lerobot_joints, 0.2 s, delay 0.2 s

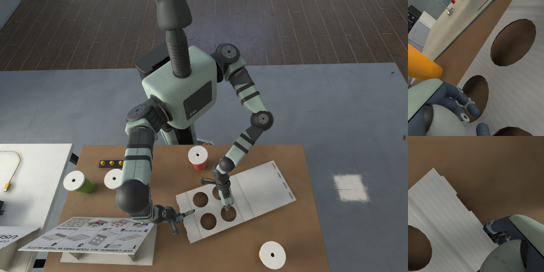R joints 114 35 -23 116 -30 -1 71, 348 -308 60, 34 79 -50, -19 -47 -86, 81, tips 13 -10 103, 18 89 104, 3 89 105, -11 90 102. L joints 72 -9 69 80 47 47 -37, 419 -147 26, -1 -1 -100, -91 41 0, 5, tips 14 -27 91, 15 -52 92, 5 -37 62, -8 -34 56. Torso joints 799. Base. Camera 555 -338 1106, -38 31 -87, 70 72 -5
{"right_j1.pos": 114.0, "right_j2.pos": 34.9, "right_j3.pos": -23.2, "right_j4.pos": 115.6, "right_j5.pos": -30.1, "right_j6.pos": -1.0, "right_j7.pos": 70.8, "right_grip.pos": 100, "right_thumb_x.pos": 12.5, "right_thumb_y.pos": -10.3, "right_thumb_z.pos": 103.3, "right_index_x.pos": 17.7, "right_index_y.pos": 89.3, "right_index_z.pos": 104.2, "right_middle_x.pos": 3.3, "right_middle_y.pos": 89.5, "right_middle_z.pos": 105.3, "right_ring_x.pos": -10.5, "right_ring_y.pos": 89.9, "right_ring_z.pos": 102.2, "left_j1.pos": 71.6, "left_j2.pos": -8.5, "left_j3.pos": 69.4, "left_j4.pos": 80.2, "left_j5.pos": 47.2, "left_j6.pos": 47.0, "left_j7.pos": -36.6, "left_grip.pos": 6, "left_thumb_x.pos": 14.5, "left_thumb_y.pos": -26.7, "left_thumb_z.pos": 90.5, "left_index_x.pos": 15.0, "left_index_y.pos": -52.1, "left_index_z.pos": 92.0, "left_middle_x.pos": 5.4, "left_middle_y.pos": -36.6, "left_middle_z.pos": 62.3, "left_ring_x.pos": -8.5, "left_ring_y.pos": -34.1, "left_ring_z.pos": 55.7, "t1.pos": 798.8, "forward.pos": 0.0, "left.pos": 0.0, "turn_left.pos": 0.0}

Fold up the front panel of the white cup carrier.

{"right_j1.pos": 114.0, "right_j2.pos": 34.8, "right_j3.pos": -23.2, "right_j4.pos": 115.6, "right_j5.pos": -30.1, "right_j6.pos": -1.0, "right_j7.pos": 70.9, "right_grip.pos": 100, "right_thumb_x.pos": 12.5, "right_thumb_y.pos": -10.2, "right_thumb_z.pos": 103.3, "right_index_x.pos": 17.8, "right_index_y.pos": 89.0, "right_index_z.pos": 104.3, "right_middle_x.pos": 3.3, "right_middle_y.pos": 89.5, "right_middle_z.pos": 105.3, "right_ring_x.pos": -10.6, "right_ring_y.pos": 89.9, "right_ring_z.pos": 102.2, "left_j1.pos": 69.8, "left_j2.pos": -9.7, "left_j3.pos": 65.3, "left_j4.pos": 76.3, "left_j5.pos": 41.4, "left_j6.pos": 45.8, "left_j7.pos": -39.1, "left_grip.pos": 2, "left_thumb_x.pos": 14.7, "left_thumb_y.pos": -28.9, "left_thumb_z.pos": 89.5, "left_index_x.pos": 15.5, "left_index_y.pos": -47.6, "left_index_z.pos": 90.9, "left_middle_x.pos": 5.4, "left_middle_y.pos": -37.0, "left_middle_z.pos": 62.3, "left_ring_x.pos": -8.5, "left_ring_y.pos": -34.1, "left_ring_z.pos": 55.8, "t1.pos": 798.8, "forward.pos": -0.1, "left.pos": 0.1, "turn_left.pos": 0.0}
